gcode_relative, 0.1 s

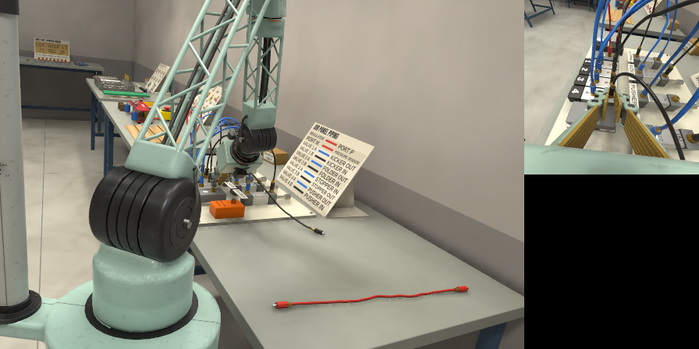R 752 -39 86, 69 36 -63, 46 -89 0, 13. Base. Camera -617 -176 534, 96 -1 -29, 3 -99 13

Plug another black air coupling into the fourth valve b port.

G91 G1 X0.0 Y0.0 Z0.0 A0.0 B0.0 C0.0 S0.0
